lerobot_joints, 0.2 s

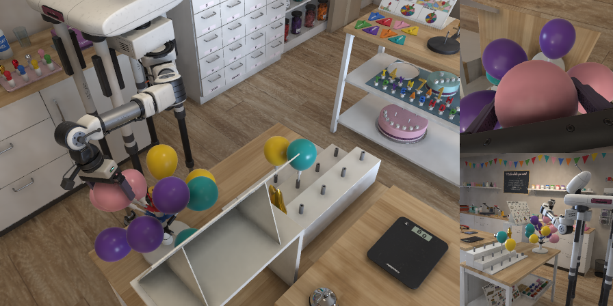R joints 29 112 90 60 83 108 163, 589 -517 1160, 20 13 -97, -92 -30 -23, 105. Torso joints 687. Base. Camera 1327 -838 2004, -48 53 -70, 77 63 -5
{"j1.pos": 28.9, "j2.pos": 111.6, "j3.pos": 89.9, "j4.pos": 60.1, "j5.pos": 83.2, "j6.pos": 107.8, "j7.pos": 163.5, "grip.pos": 96, "t1.pos": 686.8, "forward.pos": 0.0, "left.pos": 0.0, "turn_left.pos": 0.0}

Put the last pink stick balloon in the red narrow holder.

{"j1.pos": 27.8, "j2.pos": 110.7, "j3.pos": 90.5, "j4.pos": 62.5, "j5.pos": 83.5, "j6.pos": 107.3, "j7.pos": 162.5, "grip.pos": 91, "t1.pos": 686.8, "forward.pos": 0.0, "left.pos": 0.1, "turn_left.pos": 0.0}
